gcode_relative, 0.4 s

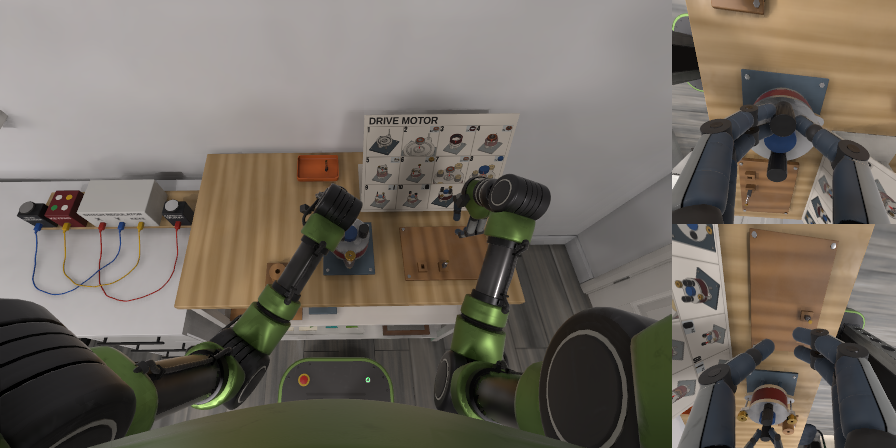R 477 -314 1041, 0 0 -100, -98 -22 0, 20, tips 0 -19 145, 12 18 146, -12 18 147. L 488 0 989, -1 1 -100, 100 3 -1, 18, tips 0 19 145, 12 -17 146, -12 -16 146. Base. Head 0 62. Camera 98 -2 1755, 47 0 -88, 0 -100 0

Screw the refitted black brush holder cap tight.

T1 G91 G1 X0.0 Y0.0 Z0.0 A0.0 B0.0 C0.0 S20.0
T2 G91 G1 X-0.5 Y-0.1 Z-0.1 A0.0 B0.0 C0.0 S26.1
T2 M100 (thumb) 0.0 12.0 3.2
T2 M100 (index) 0.0 -10.1 2.1
T2 M100 (middle) 0.0 -11.4 2.4
